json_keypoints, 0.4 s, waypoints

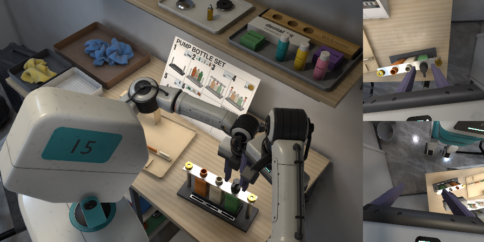R 396 -195 470, 0 0 -100, 0 100 0, 128. L 514 14 185, 0 0 -100, 37 -93 0, 52. Base. Camera 16 -464 1226, 35 57 -74, 84 -54 -1
{"right": {"points": [395.6, -194.7, 589.5, 395.5, -268.6, 469.4, 395.8, -120.6, 469.6]}, "left": {"points": [514.4, 14.5, 304.6, 527.7, -19.1, 184.7, 501.0, 47.6, 184.5]}, "base": [0.0, 0.0, 0.000]}

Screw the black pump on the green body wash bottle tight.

{"right": {"points": [395.5, -194.6, 589.6, 395.4, -268.5, 469.5, 395.6, -120.5, 469.6]}, "left": {"points": [513.6, 13.2, 279.9, 526.7, -20.2, 159.9, 500.5, 46.7, 159.9]}, "base": [0.1, 0.0, 0.000]}
